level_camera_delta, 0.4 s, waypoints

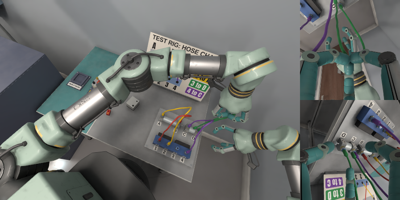R 366 604 123, -43 89 16, -84 -46 29, 64, tips 0 -40 146, 34 20 146, -34 20 147. L 331 447 186, 31 94 -13, 38 0 93, 1, tips 0 8 134, 8 -4 129, -6 -6 134. Base. Camera 765, 8 88 47, 100 -9 0

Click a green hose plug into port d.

R472492496501505507502t500500500i501500500m500500500 L499500502500500500499t500492494i498501499m509508493 B500500500
